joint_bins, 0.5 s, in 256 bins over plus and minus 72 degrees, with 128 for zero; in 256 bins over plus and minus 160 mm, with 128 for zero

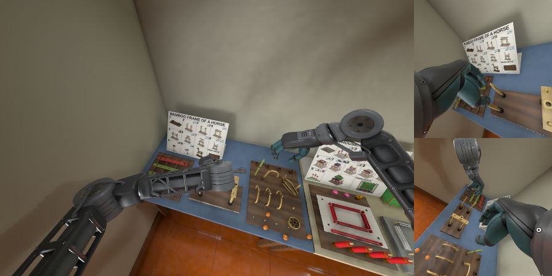R joints 60 54 -43 96 99 -85 -41, 536 -253 419, 0 -1 -100, 24 97 -1, 36, tips 15 21 124, 24 73 126, 7 72 126, -10 40 66. L joints 64 18 -77 103 29 -109 99, 519 19 286, 2 1 -100, -88 -48 -2, 31, tips 15 -24 124, 24 -70 125, 6 -69 125, -10 -40 66. Torso joints 445. Base. Camera 237 7 856, 64 6 -76, 9 -100 0

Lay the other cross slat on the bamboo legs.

128 128 128 128 128 128 128 95 128 128 128 128 128 128 128 128 128 128 128 128 117 147 130 129 125 127 148 83 128 128 128 128 128 128 128 128 128 128 128 128 128 128 128 128
